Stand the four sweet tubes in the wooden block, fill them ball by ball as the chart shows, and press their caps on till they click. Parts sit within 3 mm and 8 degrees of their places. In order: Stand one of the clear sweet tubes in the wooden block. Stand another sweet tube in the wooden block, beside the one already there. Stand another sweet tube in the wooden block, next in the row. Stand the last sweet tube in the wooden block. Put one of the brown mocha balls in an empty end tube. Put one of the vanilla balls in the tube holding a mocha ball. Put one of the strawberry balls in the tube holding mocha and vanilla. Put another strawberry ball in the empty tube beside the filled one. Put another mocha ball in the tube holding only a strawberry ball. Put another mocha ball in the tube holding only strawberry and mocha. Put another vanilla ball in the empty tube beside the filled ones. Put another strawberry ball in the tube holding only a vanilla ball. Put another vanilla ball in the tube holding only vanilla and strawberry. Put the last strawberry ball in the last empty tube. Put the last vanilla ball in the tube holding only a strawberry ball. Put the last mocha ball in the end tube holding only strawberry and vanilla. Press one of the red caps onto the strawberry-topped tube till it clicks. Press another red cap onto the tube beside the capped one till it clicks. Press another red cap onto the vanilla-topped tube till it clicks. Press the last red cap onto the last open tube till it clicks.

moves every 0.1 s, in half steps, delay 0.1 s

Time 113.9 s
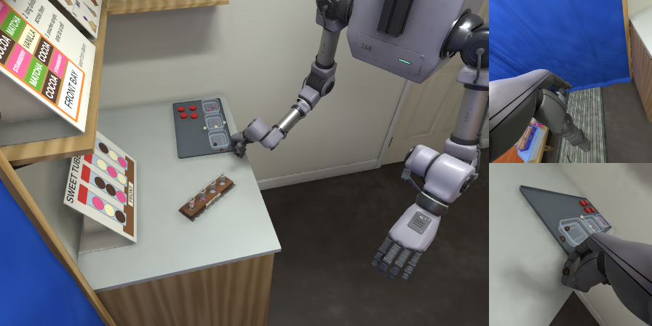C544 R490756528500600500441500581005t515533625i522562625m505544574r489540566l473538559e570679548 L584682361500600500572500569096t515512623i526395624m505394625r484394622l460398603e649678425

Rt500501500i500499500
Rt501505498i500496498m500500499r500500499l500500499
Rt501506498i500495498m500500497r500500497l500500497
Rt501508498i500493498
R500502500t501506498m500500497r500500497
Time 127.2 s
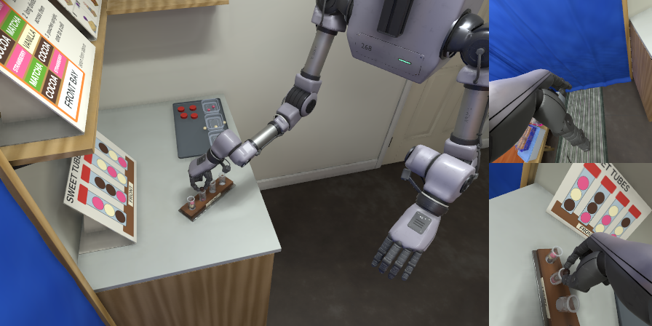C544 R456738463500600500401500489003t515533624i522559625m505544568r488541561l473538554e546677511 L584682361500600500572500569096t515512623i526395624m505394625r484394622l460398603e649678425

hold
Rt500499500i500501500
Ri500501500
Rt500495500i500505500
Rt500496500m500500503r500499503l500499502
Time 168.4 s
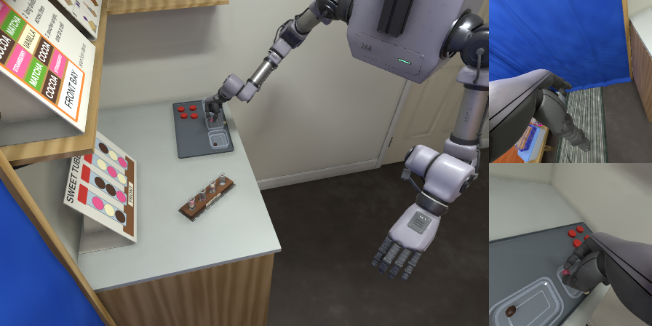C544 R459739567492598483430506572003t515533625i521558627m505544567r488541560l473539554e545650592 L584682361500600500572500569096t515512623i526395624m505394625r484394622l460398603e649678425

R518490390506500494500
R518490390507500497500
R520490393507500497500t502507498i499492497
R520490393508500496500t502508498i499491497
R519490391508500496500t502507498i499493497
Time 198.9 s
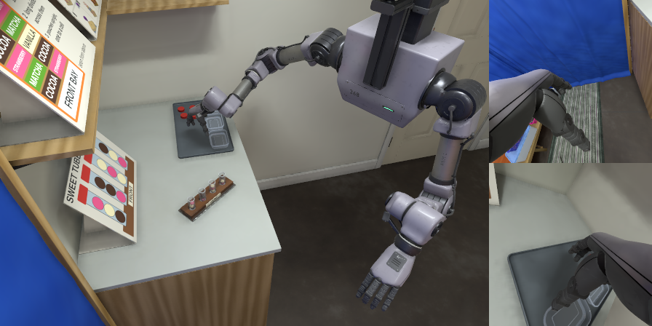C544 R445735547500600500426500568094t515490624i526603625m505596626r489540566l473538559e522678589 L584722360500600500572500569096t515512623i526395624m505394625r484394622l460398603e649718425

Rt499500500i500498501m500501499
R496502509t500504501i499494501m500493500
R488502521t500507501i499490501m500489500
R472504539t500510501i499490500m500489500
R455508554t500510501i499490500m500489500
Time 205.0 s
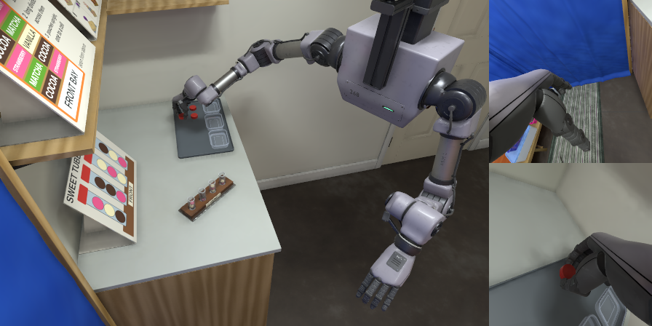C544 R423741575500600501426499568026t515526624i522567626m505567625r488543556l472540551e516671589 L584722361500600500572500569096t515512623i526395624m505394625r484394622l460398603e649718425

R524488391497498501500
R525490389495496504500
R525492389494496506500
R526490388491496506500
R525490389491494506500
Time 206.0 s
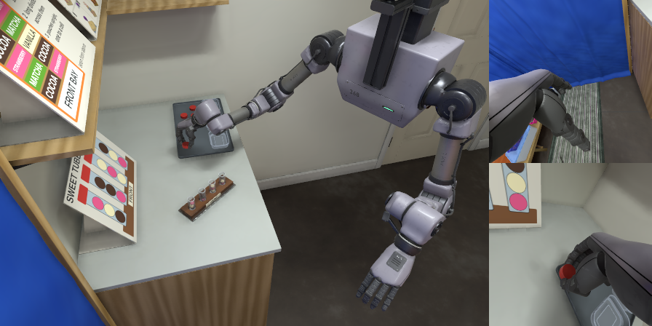C544 R436735517491599489422500562026t515526624i522567626m505567625r488543556l472540551e525706554 L584722361500600500572500569096t515512623i526395624m505394625r484394622l460398603e649718425

R526490395488494507500
R525490392488494507500
R525490389489494509500
R525492392490494508500
R527492391488492507500
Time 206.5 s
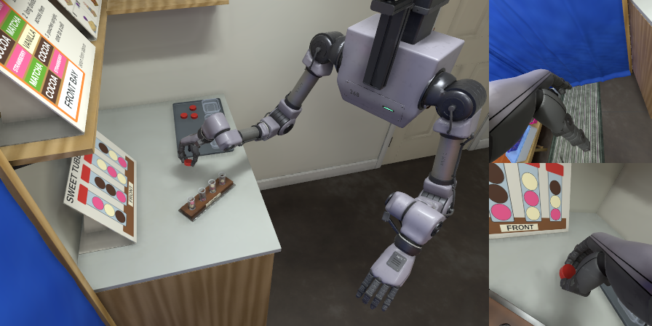C544 R442732489485597479418499557026t515526624i522567626m505567625r488543556l472540551e534714528 L584722361500600500572500569096t515512623i526395624m505394625r484394622l460398603e649718425

R524492394489494505500
R523496403491496506500
R520500415492496504500
R517506434495496504500m500488496
R509510458t504526492
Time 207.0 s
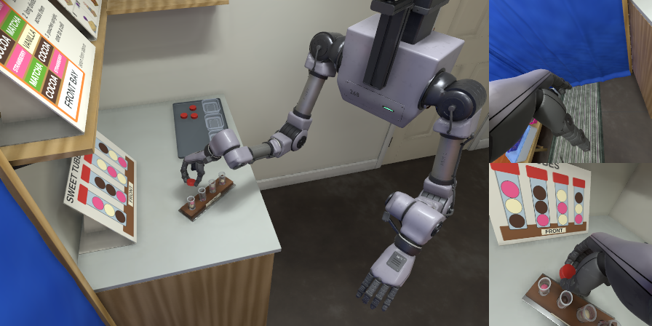C544 R448731462481594471415500553026t515526624i522567626m505567625r488543556l472540551e542714505 L584722360500600500572500569096t515512623i526395624m505394625r484394622l460398603e649718425

R505510477
R501508491
R501506498
hold
hold
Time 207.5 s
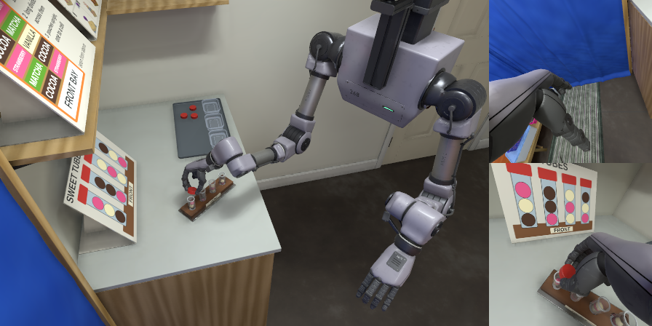C544 R449733455480593470415499552026t516526624i522567626m505567625r488543556l472540551e545713501 L584722361500600500572500569096t515512623i526395624m505394625r484394622l460398603e649718425

hold
R498512496
R496524492
R496526492
R496518495499500502500
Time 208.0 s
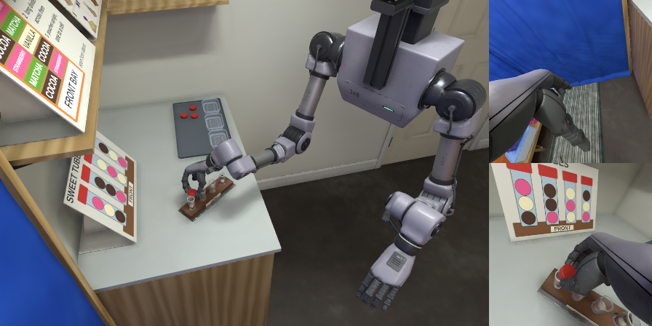C544 R449736455481593470415499552026t516526624i522567626m505567625r488543556l472540551e545713501 L584722361500600500572500569096t515512623i526395624m505394625r484394622l460398603e649718425

R498512496
R499508497
R498502496
R496500492
R494500491
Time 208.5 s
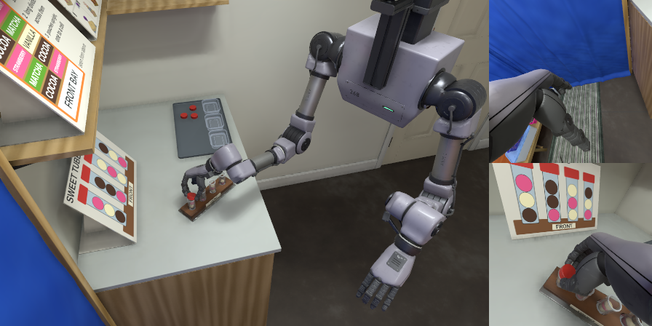C544 R448739453480593469415499552026t516526624i522567626m505567625r488543556l472540551e545713501 L584722361500600500572500569096t515512623i526395624m505394625r484394622l460398603e649718425

R495500489
R496500492504500498500
R496500495508500496500
R498500496509500494500
R499502497512500493500
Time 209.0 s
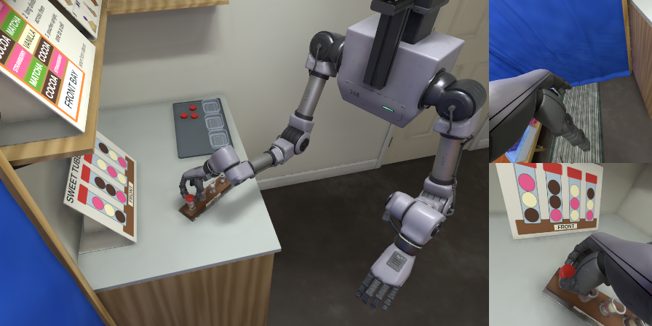C544 R447739452481594472415499552026t516526624i522567626m505567625r488543556l472540551e543711498 L584722361500600500572500569096t515512623i526395624m505394625r484394622l460398603e649718425

R499502497515500491500
R498502496519500489500
R496502495524500485500
R496504495527500484500t502526491
R497502498524500485500
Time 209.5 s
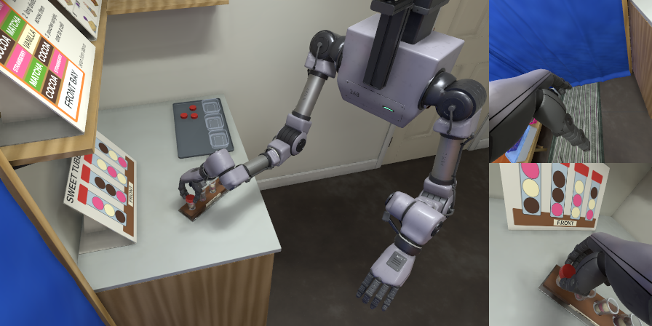C544 R447740451491599487415499552026t516526624i522567626m505567625r488543556l472540551e538707492 L584722361500600500572500569096t515512623i526395624m505394625r484394622l460398603e649718425

R500502500520500487500
R500502500513500492500
hold
hold
hold
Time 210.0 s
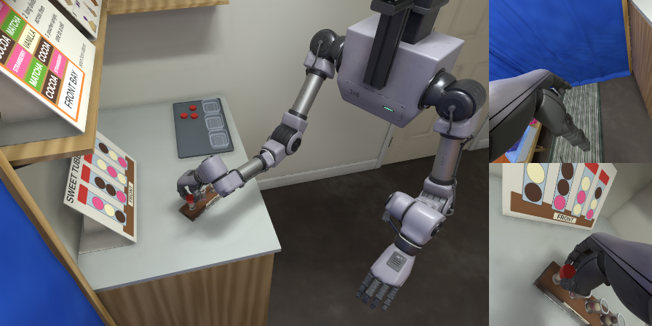C544 R447740451500600501415499552026t515526624i522567626m505568625r488543556l472540551e533702487 L584722361500600500572500569096t515512623i526395624m505394625r484394622l460398603e649718425

R502506501
R501512503
R501514503
R500512500
hold
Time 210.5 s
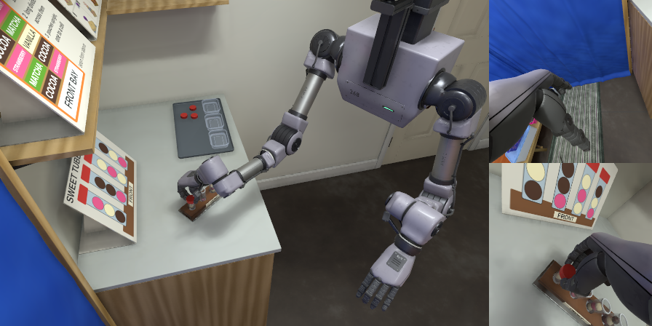C544 R447742452500600501415499552026t515526624i522567626m505568625r488543556l472540551e533702487 L584722361500600500572500569096t515512623i526395624m505394625r484394622l460398603e649718425

hold
R504502501
R504496501
R503490499
R501488498
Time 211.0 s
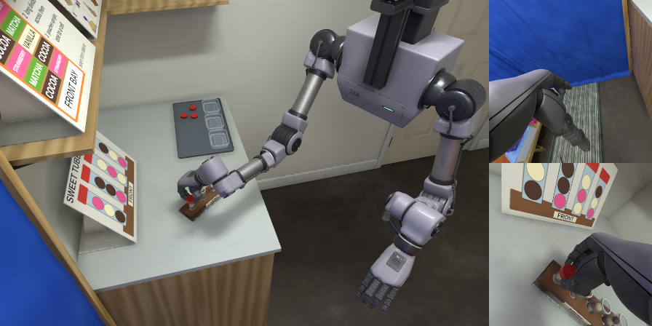C544 R447742452500600501415499552026t515526624i522567626m505568625r488543556l472540551e533702487 L584722361500600500572500569096t515512623i526395624m505394625r484394622l460398603e649718425

R499490497
hold
R500498500t503522493i499487496m500489496
Rt503518495i499489497m500491497
hold
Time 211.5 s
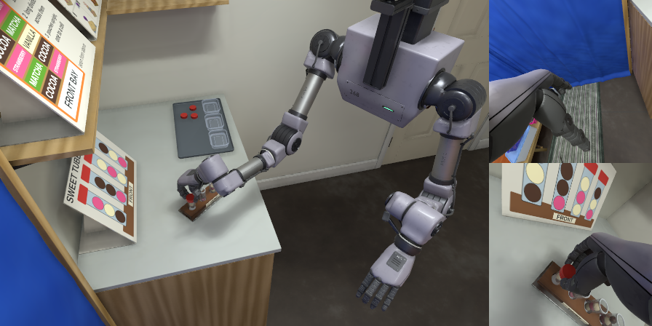C544 R447740452500600501415499552026t515526624i522567626m505568625r488543556l472540551e533702487 L584722361500600500572500569096t515512623i526395624m505394625r484394622l460398603e649718425

hold
R501506498m500492497
R501512498
R502512501
R502510501
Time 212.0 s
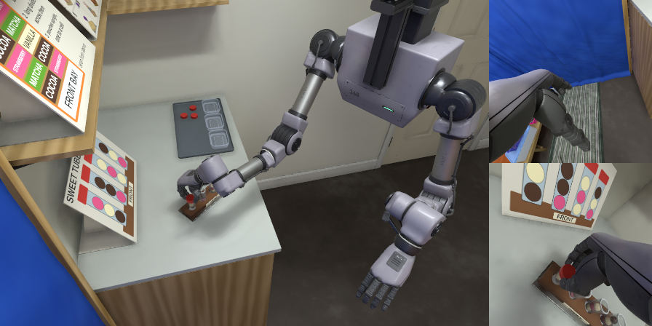C544 R447741452500600501415499552026t516526624i522567626m505567625r488543556l472540551e533702487 L584722361500600500572500569096t515512623i526395624m505394625r484394622l460398603e649718425

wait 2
Rt502521494i499488497m500491497
Rt502524492i499487496m500490496
Rt502519494i499490497m500492497
Rt501506499i500496499m500497499
Rt500499500i500501500m500500501
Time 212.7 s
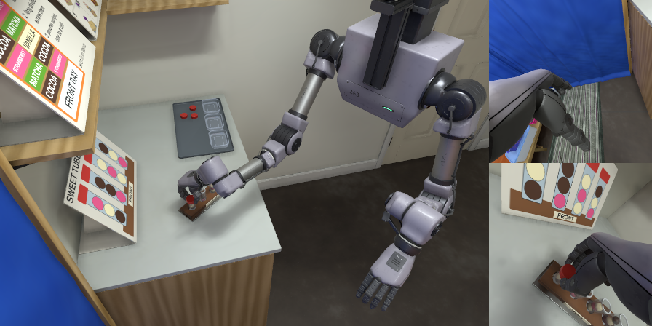C544 R447742452500600501415499552026t516526624i522567626m505567625r488543556l472540551e533702487 L584722361500600500572500569096t515512623i526395624m505394625r484394622l460398603e649718425

Rm500501500
Rt500499500i500501500
Ri500501500m500501500
Rt500497500i500503500m500503500
Rt500494500i501508500m500507500r500499503l500499502
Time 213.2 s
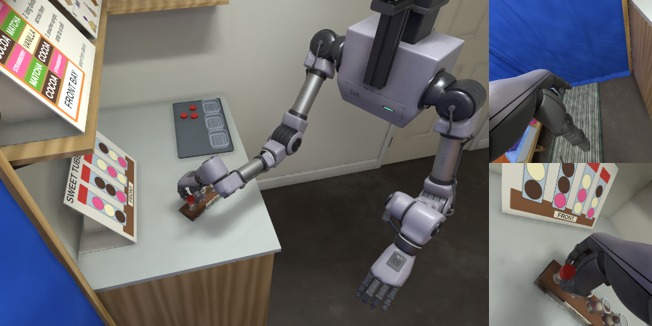C544 R447742452500600501415499552031t515523625i522569626m505569625r488543556l472540551e533702487 L584722361500600500572500569096t515512623i526395624m505394625r484394622l460398603e649718425

Rt500494500i501507500m500508500r500498506l501498505
Ri500504500m500504500r500497507l501498506
Rt500499500r500499506l500499505
Rm500499500r500500504l500500504
R500498500r500500503l500500502
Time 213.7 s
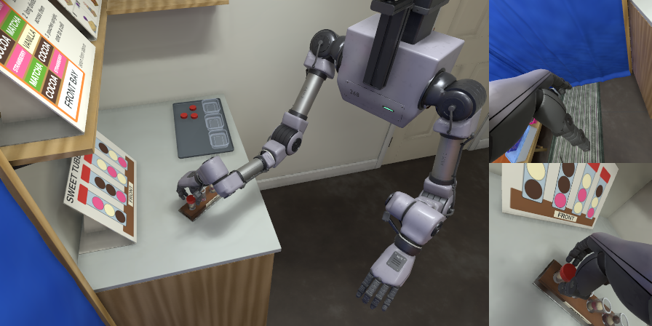C544 R447742452500600501415499552044t515518625i523576626m505577625r489540563l473538557e533702487 L584722361500600500572500569096t515512623i526395624m505394625r484394622l460398603e649718425

R500488500
R499472502
R496456517
R492450538500502500500
R487464571500504500500
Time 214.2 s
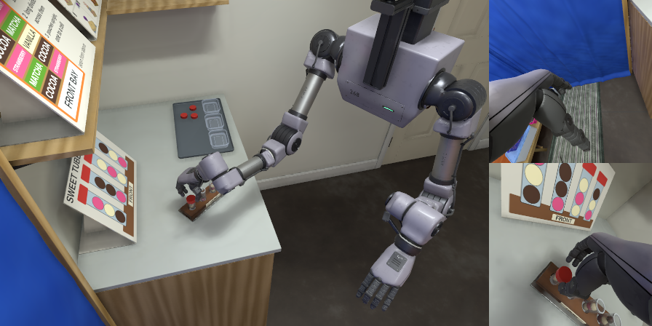C544 R447737453500600501415499552043t515518625i523576626m505576625r489540566l473538559e533702488 L584722360500600500572500569096t515512623i526395624m505394625r484394622l460398603e649718425

R482482593500504500500
R480498607501504498500
R479506608501504498500
R479510608500506500500
R480512607500506500500
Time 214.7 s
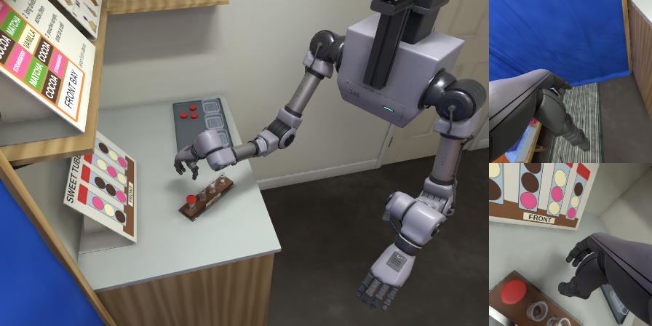C544 R442732476500600501416500555043t515518625i523576626m505576625r489540566l473538559e529708505 L584722361500600500572500569096t515512623i526395624m505394625r484394622l460398603e649718425

R481512609500506500500
R479510608500506500500
R480510607500506500500
R479510608500506500500
R480510607500506500500
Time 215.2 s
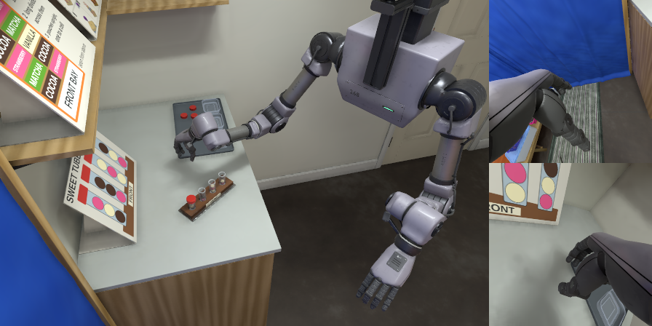C544 R437735505500600500420500559043t515518625i523576626m505576625r489540566l473538559e524710532 L584722361500600500572500569096t515512623i526395624m505394625r484394622l460398603e649718425

R478510610500508500500
R479512608500508500500
R481512609500506500500
R480510607500506500500
R479510608500506500500
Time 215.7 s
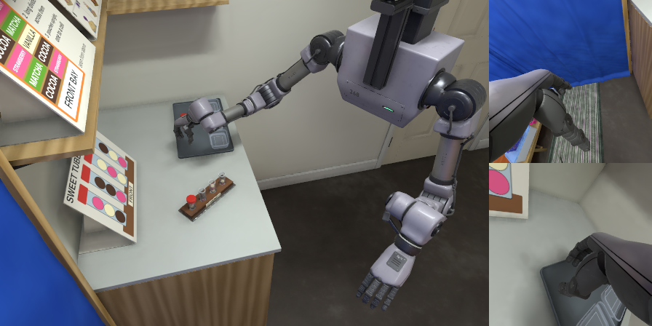C544 R432738533500600500423500564043t515518625i523576626m505576625r489540566l473538559e521700561 L584722361500600500572500569096t515512623i526395624m505394625r484394622l460398603e649718425

R480510607500506500500
R482510608500506500500
R479510608500506500500
R479510608500506500500
R480510607500506500500
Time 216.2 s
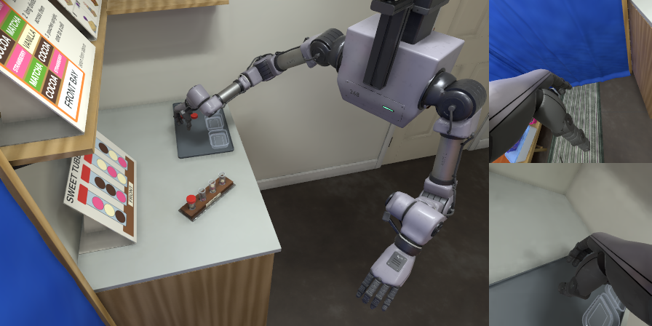C544 R427741562500600500427500568043t515518625i523576626m505576625r489540566l473538559e518681583 L584722361500600500572500569096t515512623i526395624m505394625r484394622l460398603e649718425

R479510608500506500500
R481512602
R483514594499504502500
R485518581
R489518560502502501500
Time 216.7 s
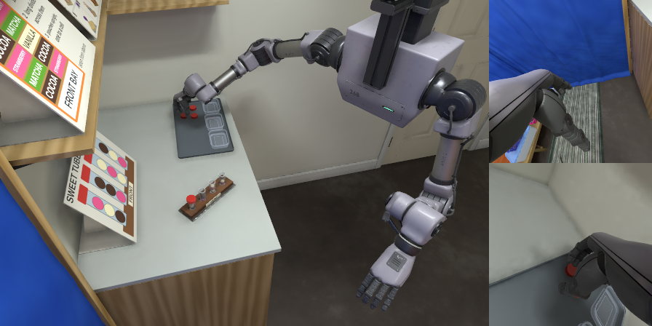C544 R422744589500600499430501572043t515518625i523576626m505576625r489540566l473538559e516669590 L584722361500600500572500569096t515512623i526395624m505394625r484394622l460398603e649718425

R493518536
R497514519
R498510506
R499506502
R500502500
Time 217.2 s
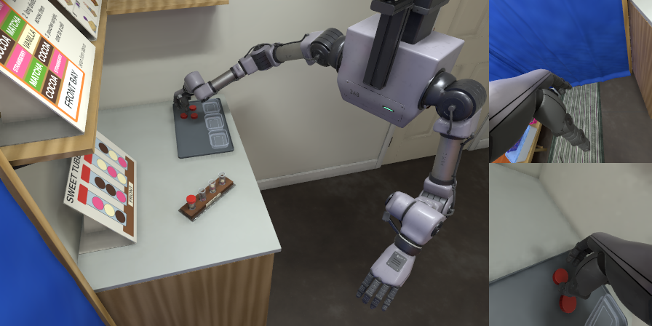C544 R420748599500600500431500572043t515518625i523576626m505576625r489540566l473538559e516673588 L584722361500600500572500569096t515512623i526395624m505394625r484394622l460398603e649718425

hold
hold
R500508500
R500516500
R501526498
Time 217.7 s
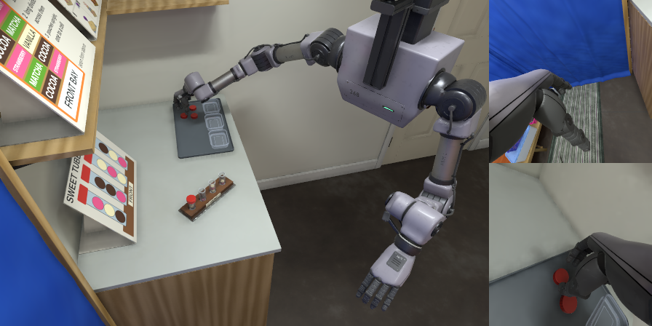C544 R420749599500600500431500572043t515518625i523576626m505576625r489540566l473538559e517675587 L584722361500600500572500569096t515512623i526395624m505394625r484394622l460398603e649718425

R501530498
R501526498
R500518500
hold
hold
